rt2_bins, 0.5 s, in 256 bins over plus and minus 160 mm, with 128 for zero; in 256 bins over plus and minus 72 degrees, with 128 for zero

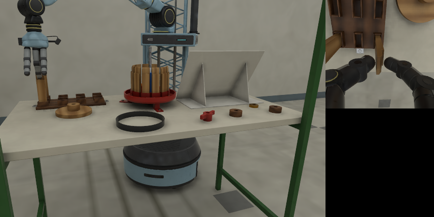R 814 -406 902, 5 4 -100, 86 51 7, 14, tips 0 -20 176, 30 123 158, 0 17 178, -30 124 158. Base. Camera 1792 331 1063, -95 -17 -28, -19 98 2

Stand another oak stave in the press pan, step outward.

0 128 128 126 128 128 128 255 128 132 127 128 127 129 128 121 126 128 127 129 128 128 128
